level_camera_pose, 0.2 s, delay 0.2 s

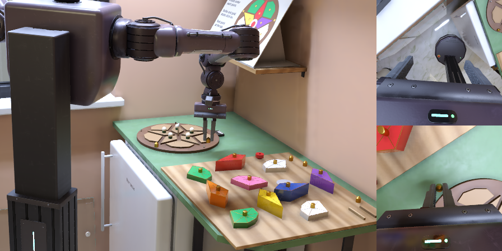R 105 684 1923, -1 99 -13, -100 0 3, 14. L -458 340 2001, 0 100 0, 96 0 -27, 110. Base. Camera 755, 2 32 95, 100 -5 0
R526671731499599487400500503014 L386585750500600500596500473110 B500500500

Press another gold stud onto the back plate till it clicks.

R524676744499599488400500503000 L385585750500600500596500473110
